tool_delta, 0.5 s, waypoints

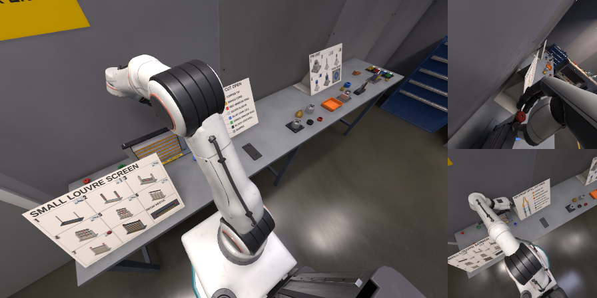R -246 546 604, 0 100 0, 79 0 61, 34, tips 21 39 176, 34 95 178, 9 94 178, -14 57 93, -30 55 84. Base. Head -34 52. Camera 778, 0 79 62, 100 0 0

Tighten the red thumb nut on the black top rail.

R497500499500500447500t500501500i500500500m500500500r500500500l500500500 B500500500
